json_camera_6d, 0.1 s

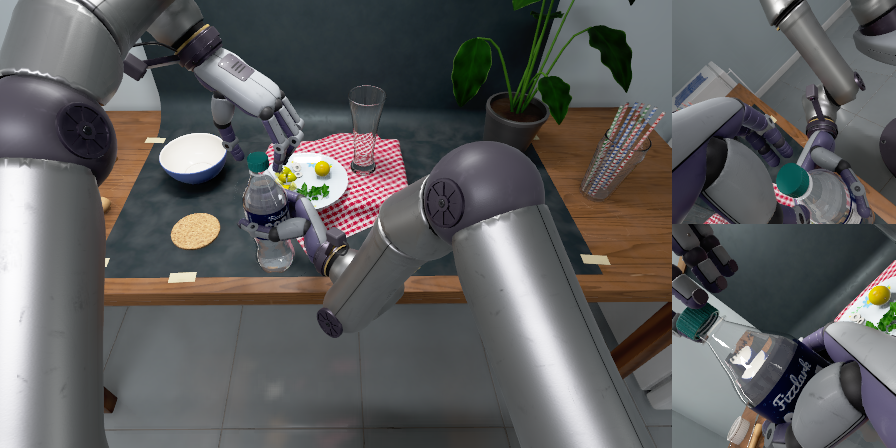R -147 -18 690, -99 -8 7, 11 -72 68, 39, tips 17 27 135, 26 86 137, 6 80 136, -15 83 133. L -117 -102 608, 3 69 72, -95 -20 23, 52, tips 16 -18 136, 26 -86 138, 6 -86 138, -15 -86 134. Camera 635, -1 -67 -74
{"right": {"position": [-0.147, -0.018, 0.690], "rotation": [0.002, -0.689, -0.725, 0.110, -0.720, 0.685], "gripper": 0.039, "thumb": [0.017, 0.027, 0.135], "index": [0.026, 0.086, 0.137], "middle": [0.006, 0.080, 0.136], "ring": [-0.015, 0.083, 0.133]}, "left": {"position": [-0.117, -0.102, 0.608], "rotation": [-0.299, 0.694, -0.655, -0.954, -0.198, 0.225], "gripper": 0.052, "thumb": [0.016, -0.018, 0.136], "index": [0.026, -0.086, 0.138], "middle": [0.006, -0.086, 0.138], "ring": [-0.015, -0.086, 0.134]}}

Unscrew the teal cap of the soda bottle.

{"right": {"position": [-0.147, -0.017, 0.691], "rotation": [0.003, -0.693, -0.721, 0.109, -0.716, 0.689], "gripper": 0.025, "thumb": [0.018, 0.051, 0.129], "index": [0.028, 0.068, 0.134], "middle": [0.005, 0.076, 0.135], "ring": [-0.018, 0.079, 0.132]}, "left": {"position": [-0.118, -0.100, 0.609], "rotation": [-0.416, 0.654, -0.632, -0.909, -0.285, 0.303], "gripper": 0.042, "thumb": [0.017, -0.023, 0.136], "index": [0.026, -0.081, 0.138], "middle": [0.005, -0.081, 0.138], "ring": [-0.015, -0.081, 0.134]}}
